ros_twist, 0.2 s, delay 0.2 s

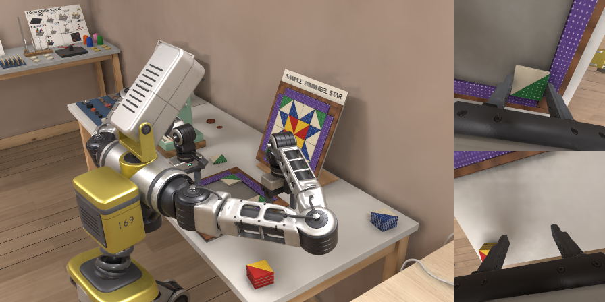R 327 -257 903, 0 0 -100, 99 -17 0, 74. L 287 130 820, 0 0 -100, -99 17 0, 55. Base. Camera -492 -977 1658, 58 67 -46, 74 -67 -4

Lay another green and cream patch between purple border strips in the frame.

right_twist: {linear: {x: 0.000, y: 0.000, z: 0.000}, angular: {x: 0.00, y: 0.00, z: 0.00}}
right_gripper: {position: 0.074}
left_twist: {linear: {x: 0.001, y: 0.007, z: -0.034}, angular: {x: -0.06, y: 0.02, z: -0.01}}
left_gripper: {position: 0.049}
cmd_vel: {linear: {x: 0.000, y: 0.000}, angular: {z: 0.00}}
